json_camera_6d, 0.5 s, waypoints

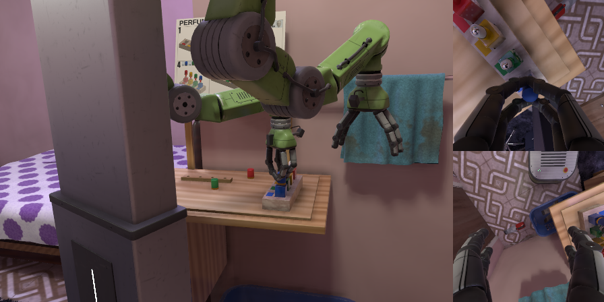R 350 -14 952, 6 96 26, -76 -13 64, 126, tips 18 -74 147, 18 74 147, -18 74 147, -18 -74 147. L 167 75 1162, 4 97 24, 52 19 -83, 0, tips 20 2 145, 18 -4 146, -18 1 143, -18 7 145. Base. Camera 472, -4 -97 -24
{"right": {"position": [0.350, -0.014, 0.952], "rotation": [-0.650, 0.235, -0.723, -0.758, -0.126, 0.640], "gripper": 0.126, "thumb": [0.018, -0.074, 0.147], "index": [0.018, 0.074, 0.147], "middle": [-0.018, 0.074, 0.147], "ring": [-0.018, -0.074, 0.147]}, "left": {"position": [0.167, 0.075, 1.162], "rotation": [0.850, -0.161, 0.501, 0.525, 0.187, -0.830], "gripper": 0.000, "thumb": [0.020, 0.002, 0.145], "index": [0.018, -0.004, 0.146], "middle": [-0.018, 0.001, 0.143], "ring": [-0.018, 0.007, 0.145]}, "base": [0.000, 0.000, 0.000]}

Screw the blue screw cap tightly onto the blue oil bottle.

{"right": {"position": [0.350, -0.014, 0.952], "rotation": [-0.650, 0.234, -0.723, -0.758, -0.125, 0.640], "gripper": 0.126, "thumb": [0.018, -0.074, 0.147], "index": [0.018, 0.074, 0.147], "middle": [-0.018, 0.074, 0.147], "ring": [-0.018, -0.074, 0.147]}, "left": {"position": [0.166, 0.076, 1.162], "rotation": [0.965, 0.020, -0.263, -0.260, 0.242, -0.935], "gripper": 0.000, "thumb": [0.019, -0.016, 0.133], "index": [0.018, 0.026, 0.126], "middle": [-0.018, 0.023, 0.128], "ring": [-0.018, -0.021, 0.128]}, "base": [0.000, 0.000, 0.000]}
